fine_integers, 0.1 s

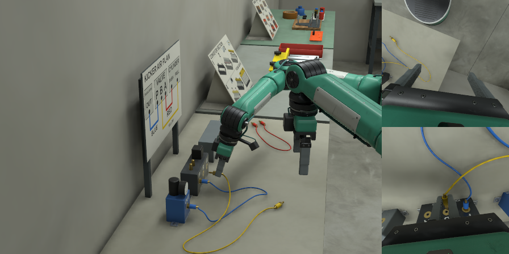R 660 -160 61, 24 -4 -97, 17 98 0, 12. L 455 298 346, 0 0 -100, 0 100 0, 110. Base. Camera 633 1483 936, 7 -92 -39, -100 -7 -2
65973,-16038,6075,2541,28901,-238,1240,45494,29766,34561,14,-31393,-2,11000,0,0,0

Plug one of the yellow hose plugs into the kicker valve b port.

66361,-16037,5503,2570,28868,-254,0,45460,29807,34559,14,-31402,-6,11000,0,2,-1
